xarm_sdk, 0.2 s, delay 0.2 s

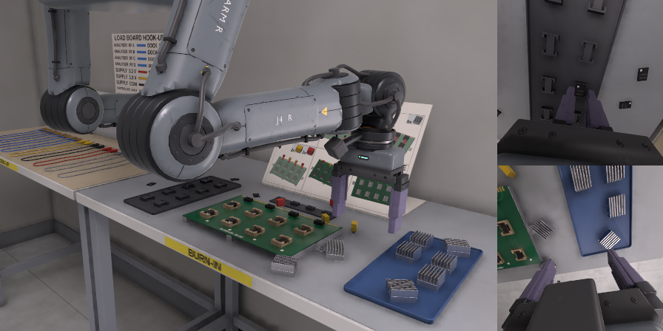R 247 -304 123, 0 0 -100, 0 -100 0, 94. L 366 310 41, 0 0 -100, 0 100 0, 21. Base. Camera -408 -631 403, 71 65 -26, 68 -74 1
right.set_servo_cartesian([247.0, -304.5, 123.1, 180.0, 0.0, 0.0])
right.set_gripper_position(850)
left.set_servo_cartesian([366.2, 309.9, 41.2, -179.9, 0.1, 179.9])
left.set_gripper_position(192)
base.move(0.0, 0.0, 0.0)

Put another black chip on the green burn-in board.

left.set_servo_cartesian([366.0, 309.7, 28.9, -180.2, -0.3, 179.9])
